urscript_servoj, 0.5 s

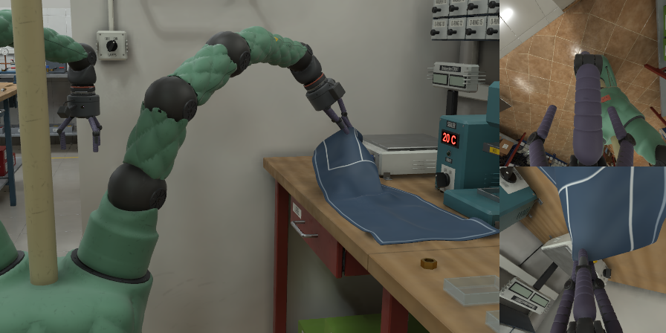R joints 40 3 32 49 -47 61 151, 408 -756 1026, 0 -59 -81, 0 81 -59, 7. L joints -33 27 11 82 -18 73 40, 493 -49 974, 0 0 -100, 0 -100 0, 102. Torso joints 61. Camera -1183 -184 1269, 96 -18 -21, -18 -98 1
servoj([0.6991, 0.0565, 0.5608, 0.8637, -0.8139, 1.0670, 2.6318]) # right
rq_move(237) # right
servoj([-0.5772, 0.4698, 0.1884, 1.4271, -0.3063, 1.2664, 0.7012]) # left
rq_move(0) # left
set_torso([0.061])

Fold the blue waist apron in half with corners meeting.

rq_move(241) # right
